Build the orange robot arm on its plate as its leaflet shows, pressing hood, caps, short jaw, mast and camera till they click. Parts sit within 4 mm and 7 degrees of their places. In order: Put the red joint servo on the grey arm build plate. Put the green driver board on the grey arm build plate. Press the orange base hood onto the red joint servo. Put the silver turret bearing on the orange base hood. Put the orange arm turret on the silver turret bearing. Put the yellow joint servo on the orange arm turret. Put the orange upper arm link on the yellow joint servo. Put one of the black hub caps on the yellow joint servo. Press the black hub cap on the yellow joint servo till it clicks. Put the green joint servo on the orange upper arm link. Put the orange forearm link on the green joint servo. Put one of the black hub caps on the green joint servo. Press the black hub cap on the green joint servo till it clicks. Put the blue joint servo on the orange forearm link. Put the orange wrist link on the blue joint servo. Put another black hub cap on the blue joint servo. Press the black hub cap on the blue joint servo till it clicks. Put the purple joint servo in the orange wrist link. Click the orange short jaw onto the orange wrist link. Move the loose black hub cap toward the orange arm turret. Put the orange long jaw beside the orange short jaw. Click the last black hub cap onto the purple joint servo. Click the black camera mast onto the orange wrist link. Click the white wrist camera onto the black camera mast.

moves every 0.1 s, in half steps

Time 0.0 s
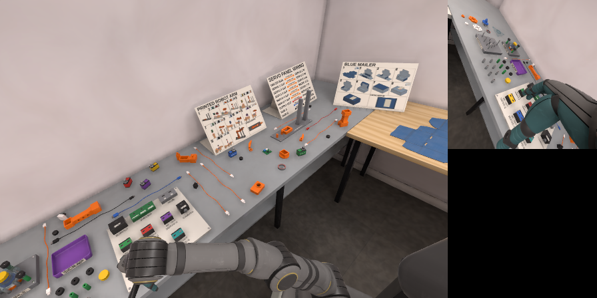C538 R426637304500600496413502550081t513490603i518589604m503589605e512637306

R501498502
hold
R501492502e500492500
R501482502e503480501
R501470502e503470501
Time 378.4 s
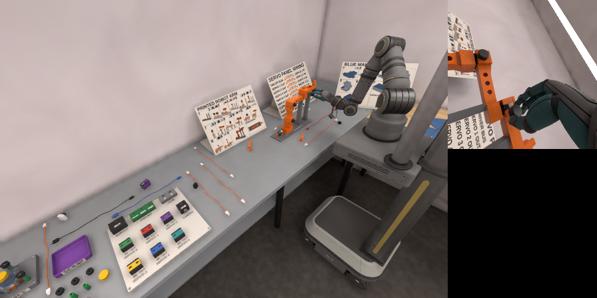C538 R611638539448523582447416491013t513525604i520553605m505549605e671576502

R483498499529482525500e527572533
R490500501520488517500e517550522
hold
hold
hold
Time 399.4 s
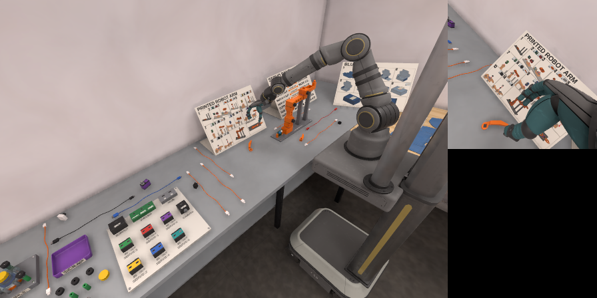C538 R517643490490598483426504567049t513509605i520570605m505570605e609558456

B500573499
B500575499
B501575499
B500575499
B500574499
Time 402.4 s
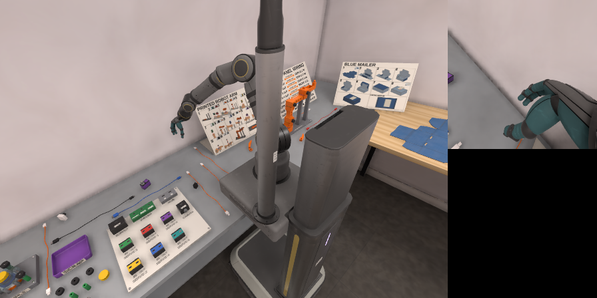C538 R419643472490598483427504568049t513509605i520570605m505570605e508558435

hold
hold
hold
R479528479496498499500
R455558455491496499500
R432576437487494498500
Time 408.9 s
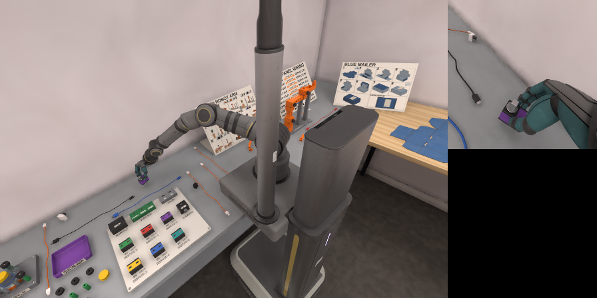C538 R369679436484594470415503552019t513522604i520554605m506554605e469597431

hold
R501498502
hold
R504496501501498502500
R520484502507488508500
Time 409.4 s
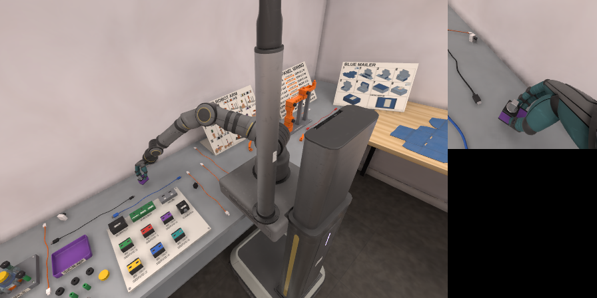C538 R369679436484594470414502552019t513522604i520554605m506554605e469597431

R540472508513480515500t503520493
R567464513519472519500
R584462520520470519500
R594460527519468515500
R600458534521466512500
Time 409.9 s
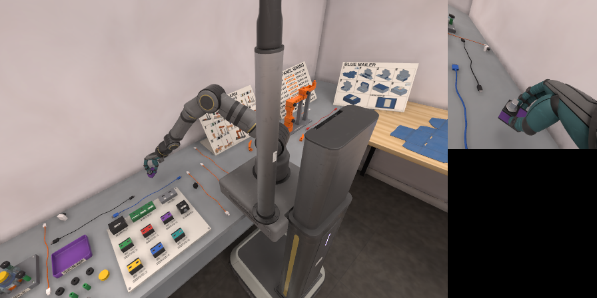C538 R385670440477595480406484530019t514522604i520554605m506554605e475579427

R604454537519464509500
R605448536519462507500
R603442535518462503500
R599438536516462499500e569444500
R595436536513460496500
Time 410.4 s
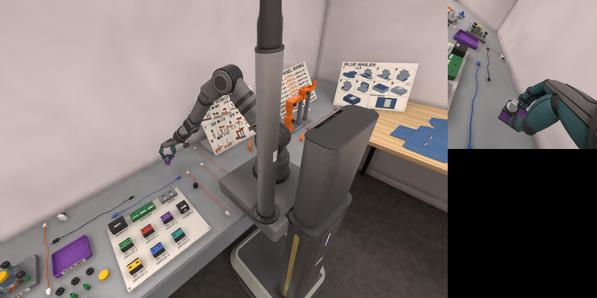C538 R407658448477597487403477500019t514522604i520554605m506554605e491564430

R592436534512460492500
R592440534509460489500
R590442535506460486500
R584442535503460482500
R580444534503460482500
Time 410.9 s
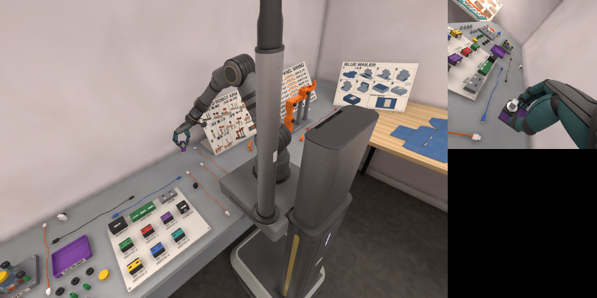C538 R428644455490599488406487469019t514522604i520554605m506554605e501556426

R574446529500460481500
R570448524498462480500
R565452520493462479500
R560458517491464478500
R552462513489464478500
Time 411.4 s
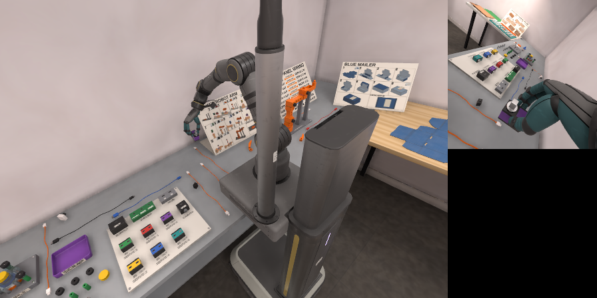C538 R444634459509598484418498443019t514522604i520554605m506554605e504555426

R543466510489464478500
R536474508487464479500
R528482508485468479500
R517490507489478485500
hold
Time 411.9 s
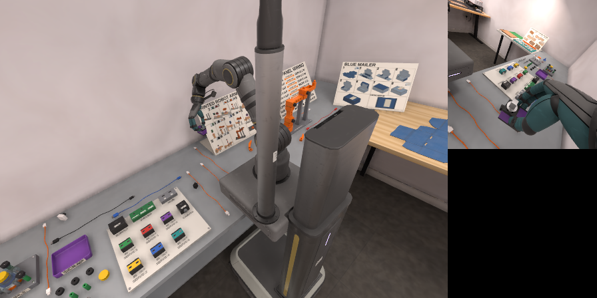C538 R451629460527594479433503426019t514522604i520554605m506554605e500559431

hold
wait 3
R500500500
R499500498
hold
R500500500
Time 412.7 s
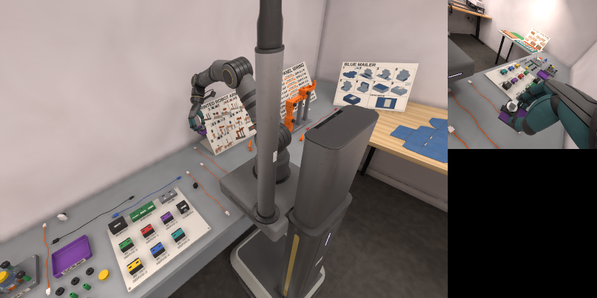C538 R451629459528594479434503425019t514522604i520554605m506554605e500560432

hold
hold
B496500500
B483500500
B467500500
B455500500
